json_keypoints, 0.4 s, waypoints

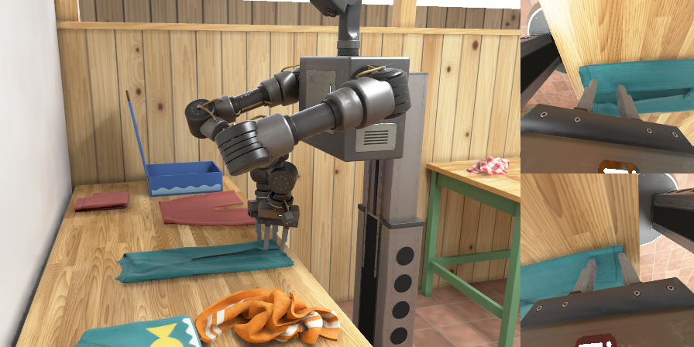R 265 -80 28, 0 11 -99, -100 2 0, 40. L 289 75 67, 5 -18 -98, 95 -28 10, 36. Base. Camera 675 1298 590, -26 -93 -24, -96 27 0
{"right": {"points": [264.7, -93.8, 147.3, 294.7, -80.5, 28.1, 235.2, -79.5, 28.1]}, "left": {"points": [282.1, 96.4, 185.3, 315.2, 67.0, 70.4, 262.1, 82.8, 64.5]}, "base": [0.0, 0.0, 0.000]}

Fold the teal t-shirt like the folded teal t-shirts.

{"right": {"points": [264.8, -98.2, 139.9, 295.0, -81.3, 21.2, 235.5, -80.3, 21.1]}, "left": {"points": [265.9, 93.3, 155.7, 297.7, 68.2, 39.0, 239.5, 75.8, 36.3]}}
